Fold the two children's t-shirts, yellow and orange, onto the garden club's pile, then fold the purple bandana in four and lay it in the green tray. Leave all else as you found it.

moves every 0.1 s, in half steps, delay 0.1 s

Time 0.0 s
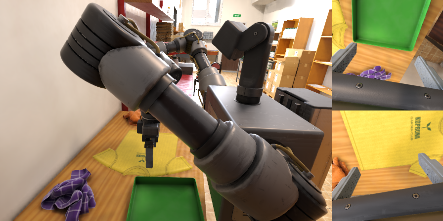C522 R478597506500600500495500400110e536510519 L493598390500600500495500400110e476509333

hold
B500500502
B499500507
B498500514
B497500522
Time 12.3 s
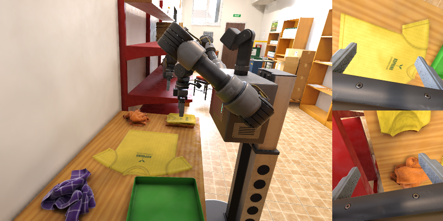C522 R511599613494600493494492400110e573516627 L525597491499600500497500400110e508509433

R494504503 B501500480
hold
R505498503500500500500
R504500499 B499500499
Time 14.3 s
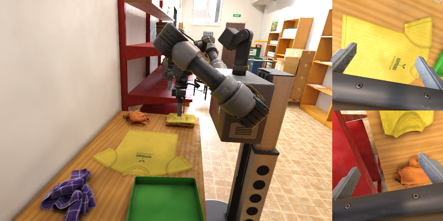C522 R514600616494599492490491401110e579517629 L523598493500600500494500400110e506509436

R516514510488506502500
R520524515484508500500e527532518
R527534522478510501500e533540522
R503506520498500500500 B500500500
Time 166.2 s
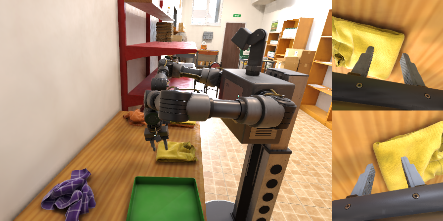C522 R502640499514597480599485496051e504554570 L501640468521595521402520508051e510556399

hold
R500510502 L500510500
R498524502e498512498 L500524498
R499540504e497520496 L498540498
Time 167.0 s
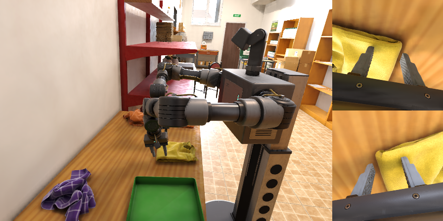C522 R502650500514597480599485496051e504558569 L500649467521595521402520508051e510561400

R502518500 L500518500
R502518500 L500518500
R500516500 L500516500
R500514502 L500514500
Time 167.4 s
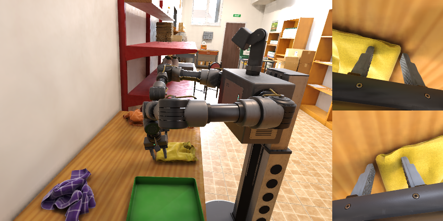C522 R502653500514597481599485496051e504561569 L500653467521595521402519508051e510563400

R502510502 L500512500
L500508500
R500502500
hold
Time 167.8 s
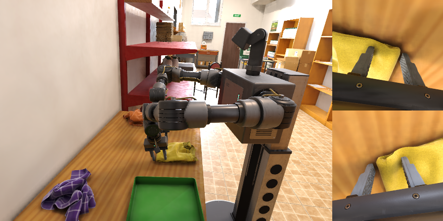C522 R502655500514597481599485496051e504563569 L500654467520596521402519508050e510564400

hold
R500504500500500500494 L500506500500500500494
R500504500500500500487 L500506500500500498487
hold
R502504498
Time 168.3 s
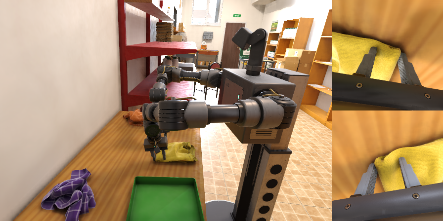C522 R502655500514597481599485496038e504563569 L500655467520596521402519508038e510564400

L502504500500500500500
R502504498500500500490 L502504500500500500490
R500504500500500500490 L502504500500500500490
R500504500500500500503 L500502500500500500503
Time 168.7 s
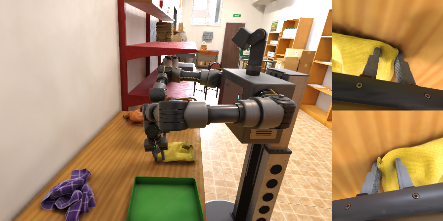C522 R503655500514597481599485496028e503563568 L501655467520596521402519508028e510565400

hold
R498504500500500500495 L500502500500500500490
R500504500500500500490 L500502500500500500490
R500504500500500500490
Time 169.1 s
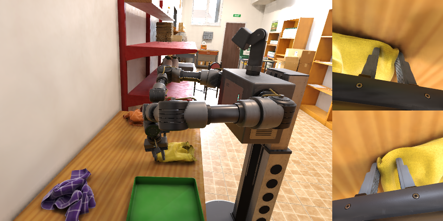C522 R503655500515597480599484496032e503563568 L501655467521596521402519508024e510565400

R500504500500500500495 L498502500500500500503
R498506500500500502494 L498504500500500500495
L500504500
L502504500500500500490
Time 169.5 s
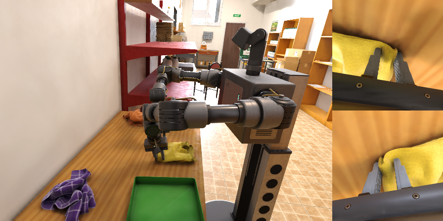C522 R503655500515597480599484496020e503563568 L501655467521595521402520508022e510565400

L500504500500500500490
R498506502500500500492 L498504500500500500493
hold
R498506502500500500493 L500506500500500500494
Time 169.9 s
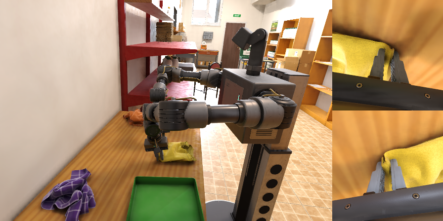C522 R503655500515597480599484496013e503563568 L501654467521595521402520508013e510565400

R500506502500500500493
L502506500
R500506500
hold
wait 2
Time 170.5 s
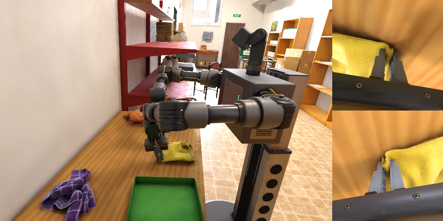C522 R503655499515597480599484496010e503563569 L501654467521595521402520508010e510565400

R500506502
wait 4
R502498500502500502500 L502498500501500504500
R502490502505500503500 L504488499503500506500
R502476502505500507500 L506474497505498509500
R502462500505500507500 L505460495506496511495
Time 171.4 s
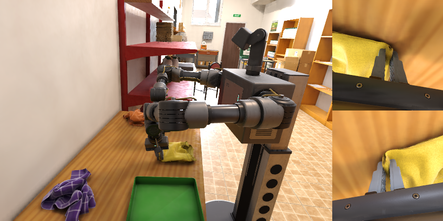C522 R503654500514597481599485496010e503562568 L501653467519596522402518508010e510564399

R502446500507498509500 L504444497508494513500
R502434500510496511500 L504434499508492515500
R497428496512492510500e502430473 L504428497510490513500e513456460
R491426493511488509500e505424465 L503426494510486511500
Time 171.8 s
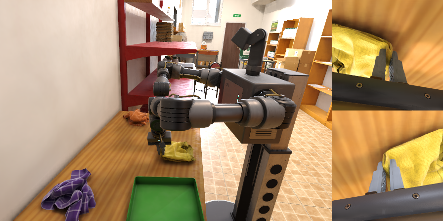C522 R504644500508599486600492497009e504554567 L502644467510596527401509505009e512559391

R487426492511484507500e507428465 L501424490511484509500
R482426490511482507500 L500426488509480507500
R478426489511480507500e513430462 L500426488509478505500
R476428485509478507500e520420457 L500430488507478505500
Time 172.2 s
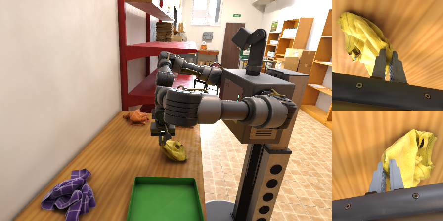C522 R501630498503600493600497506009e505540560 L502629465500594534400502494009e515550383

R471428484509478509500e524420456 L496430486507478507500
R469430480509476509500e524430456 L494432487505476507500
R467434478507476509500 L490436485505476507500
R460438477507476509500 L486436484505474507500
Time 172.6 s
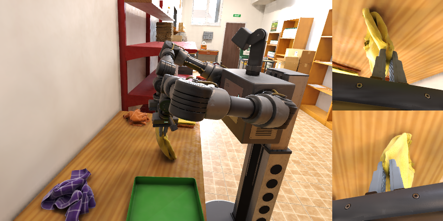C522 R496616495499600500598502521009e509526552 L502615463491592538402499479008e519543377

R456442476507476509500e529444449 L484438484505474507500
R454446472507476509500e532444443 L483442482505474507500
R453448470507476509500e529454445 L481448480505476507500
R453450470505478507500e521470449 L477452483505476507500
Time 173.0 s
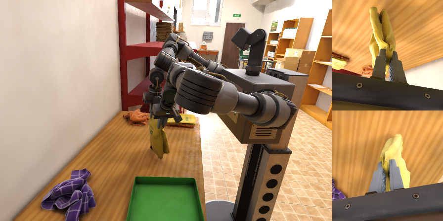C522 R488604490493600504593506536009e514515543 L499603459480590538407495462008e523536373

R456460474505480507500 L478460487505480507500
R461470479503484506500 L481470491505482505500
R472480486503488506500 L487478492503488504500
R482486490503492504500 L491484493503490504500
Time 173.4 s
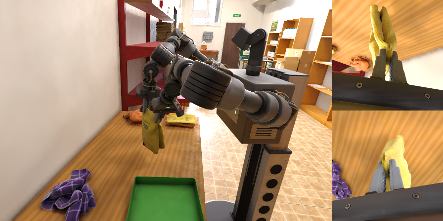C522 R479596485488599506587508549009e518511534 L495595456470588538414492450008e526531370

R491494495
hold
hold
hold
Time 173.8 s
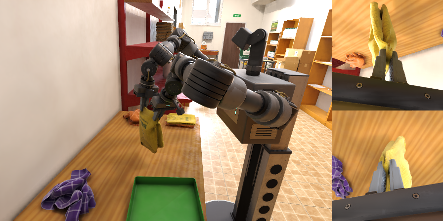C522 R477594483486599506585509552009e519510531 L494593455467587537416492446008e527530370

hold
L500498500
R500500500500498500500
hold
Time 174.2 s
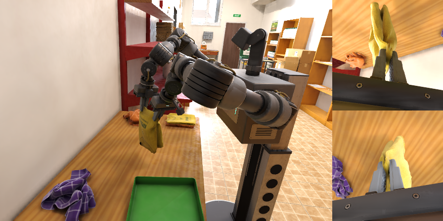C522 R477594483486599506585509552009e519510531 L494593456467587537416492446008e527530370

R500500502
hold
hold
B500500495
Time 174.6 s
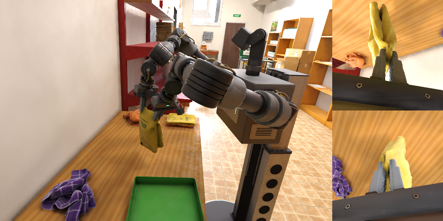C522 R477594484486599506585509553009e519510531 L494593456467587537416492446008e527530370

B500500485
B500500472
L501500504 B500500461
R499500506 B500500451
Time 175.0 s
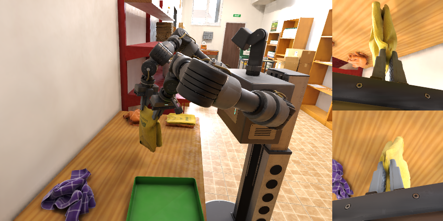C522 R477594489486599507587509549009e521510535 L493593460469587539414492449008e523530374

L501500504 B500500442
B500500435
R502498502 B500500429
R502498502500502500500 B500500423
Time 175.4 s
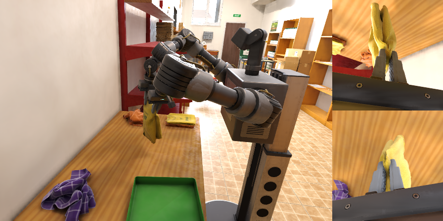C522 R480594512488599509594509534009e531510550 L491593482476587543407492464008e506530391

R503500504 L503498504 B500500422
B500500421
B500500422
B501500425
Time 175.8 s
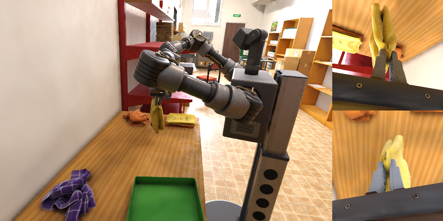C522 R492594544490599511599509511009e550510569 L495593511486587548401492487008e488530420

B501500428
B500500435
L500500498 B500500442
B500500452
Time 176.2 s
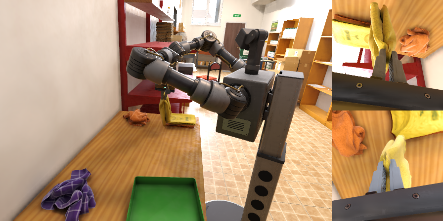C522 R508594569493599513599509490009e570510581 L504593537497587549401492508008e478530448

R499498496 B500500462
B500500474
L497498496 B500500485
R495500497 L497498494500500500500
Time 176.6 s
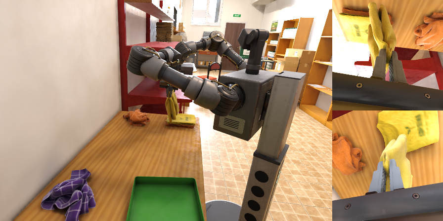C522 R519594581494599514597509478009e582510586 L512593549502587549402492519008e475530465

L497498496
R500500498
L500500500
hold
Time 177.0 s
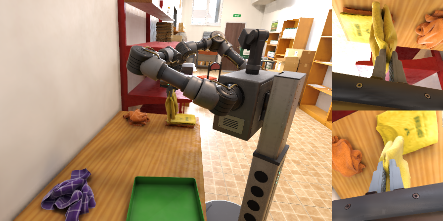C522 R520594581495599514597509477009e583510586 L512593550503587549402492520008e475530466

hold
hold
hold
hold
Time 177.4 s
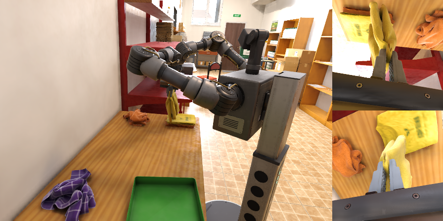C522 R520594581495599514597509477009e583510586 L512593550503587549402492520008e475530466

hold
hold
hold
hold
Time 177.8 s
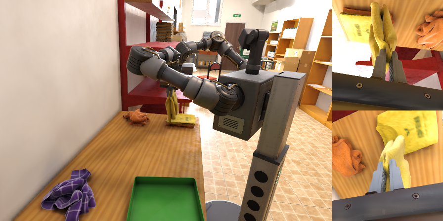C522 R520594581495599514597509477009e583510586 L512593550503587549402492520008e475530466

hold
hold
hold
hold
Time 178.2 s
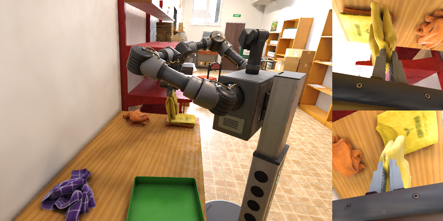C522 R520594581495599514597509477009e583510586 L512593550503587549402492520008e475530466

hold
hold
hold
hold
hold
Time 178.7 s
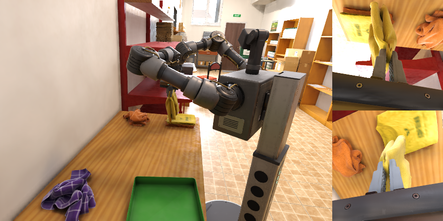C522 R520594581495599514597509477009e583510586 L512593550503587549402492520008e475530466

hold
hold
R497500506500498500500 L499500506
R494500513500496500500 L496500515500498500500
R487500526500494500500 L493500523500494500500
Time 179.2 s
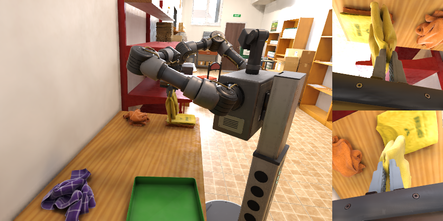C522 R520594582494599514597509478009e583510586 L512593550503587549402492520008e475530466

R481498535500494500500 L490500532500492500500
R476498544500492500500 L487500540500492500500
R474500546500490500500 L486500544500492500500
R475500550500492500500 L484500547500492500500
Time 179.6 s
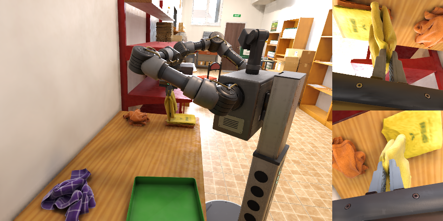C522 R516594588494599513598508482009e582512586 L510594556501587549402492516008e477530471

R477500550500492500500 L485500549500492500500
R477500552500492502500 L482502547500492500500
R477504550500492502500 L484504547502494502500
R478508547 L486510542502494502500
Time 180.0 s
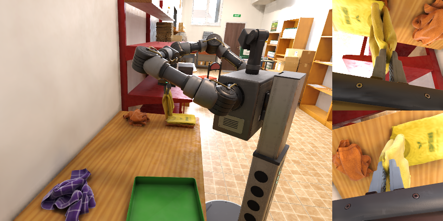C522 R511594598493599513599508488009e579515585 L507594565498587549401492510008e479531478

R482512541502496500500 L487512540
R484512532 L490512532500496500500
R491512521 L495510521
R501512510500498502500e500514516 L503510510
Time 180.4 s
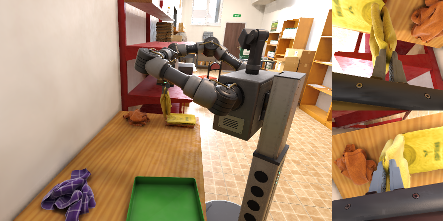C522 R507596606493599513599508491009e575519585 L504596573497587549401492507008e481533484

R512514502 L514512502
R524522501500500502500 L526522498500498502500e506502513
R534530499501500504500 L536530497501498504500
R540534498 L540536496
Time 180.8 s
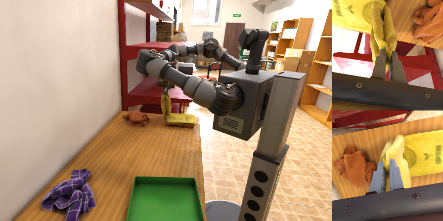C522 R509599607492599513599509492009e577521589 L506599575496587549401492506008e482534487

R542536498499500504500 L540536496499500504500
R540536498499500504500 L538538495499500504500
R538538497499500504500 L538538495499500504500
R538536497499500504500 L540538494499498504500
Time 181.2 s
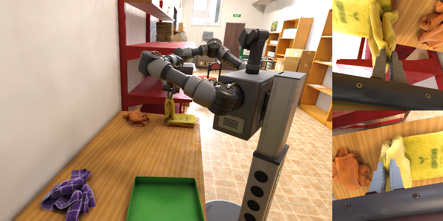C522 R517606607489599512599512492009e585521599 L514606574493587549401489506008e484537491

R540536494499500504500 L540536496499498504500
R540536494499500504500 L540536496499498504500
R540536494497500505500 L540534496499500504500
R542538496 L540536494499500504500
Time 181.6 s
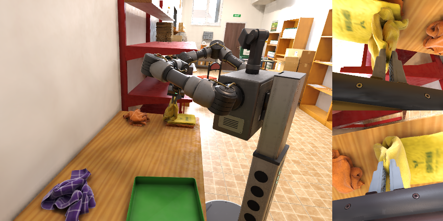C522 R524613606486598512599515492009e592524607 L521614573490587548401486505008e487540498

R542538496497500505500 L540536494499498504500e529504536
R540538496 L542536494497498505500e534504540
R540534496499500504500 L540534496497498505500
R540534496499500504500e530514526 L540536496497500505500
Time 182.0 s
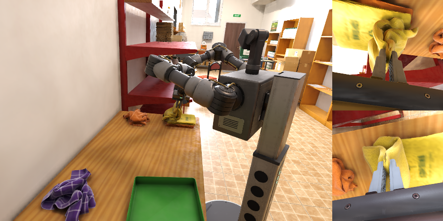C522 R532621605483598510598518492009e598528614 L529621572487588546401483504008e493541505

R540536496497500505500e532516526 L540536494497500505500
R540538496497500505500 L540536494497498506500
R540538496497498505500 L542536494e548502542
R540536498497500505500 L542534496497498505500e554490541
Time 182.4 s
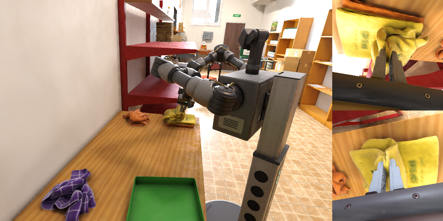C522 R540628604480598508598520492009e604531619 L537628572484588544402480504008e499545513

R542536496495500505500 L542534498497500505500e552500539
R540534496495500507500 L542534496497500506500e552512539
R540532498497498506500 L540534494497498506500e554518539
R540532498497498506500 L542534496495498507500
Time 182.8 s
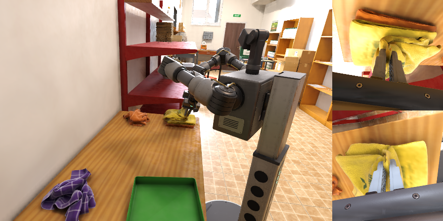C522 R548635604477597505597524492009e611536625 L545635571481588542403477504008e509545521

R542530496495500507500 L540532496495498507500
R538528495495500509500 L538528497495498507500
R534524495497500506500 L532522500497498506500
R524516497497500506500 L526516498497498506500
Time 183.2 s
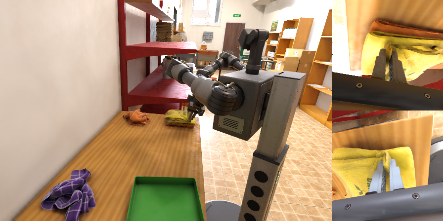C522 R555641603472596502596528491009e620542629 L552641571476589539404473503008e520549527

R518510499 L518512498
R510506499 L512510498
hold
hold
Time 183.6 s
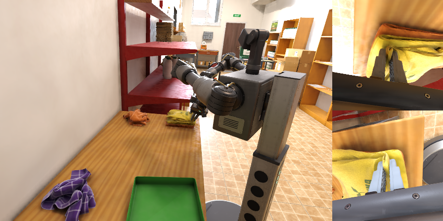C522 R559643603469595501595531491009e625545631 L556643571472588538405469502009e526550531

hold
hold
hold
R502502500 L503506495
R503502495 L503504494
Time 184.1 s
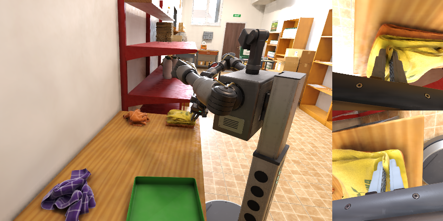C522 R559643603469595501595531491009e625545632 L556643571472588538405469502009e527550531

R505502493 L505504489497502496500
R507500489500502500500 L507504489
R507500489 L504504487498502498500
R505500491500502498521 L503502490500502498521
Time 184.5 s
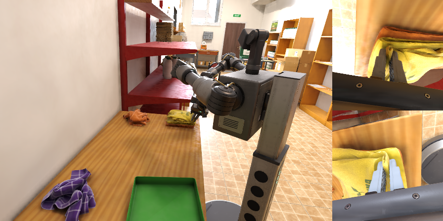C522 R560643601468595501594532490009e625545631 L556643569473588538405469503009e526550530

L501502492
hold
hold
hold
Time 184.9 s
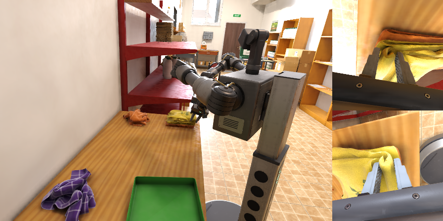C522 R560643601469595502595531490030e624545631 L557643568473588539405470504030e526550530

hold
hold
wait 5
R506492497499500496500 L506492499499502494500
R514484496499500490500 L514482498498502488500
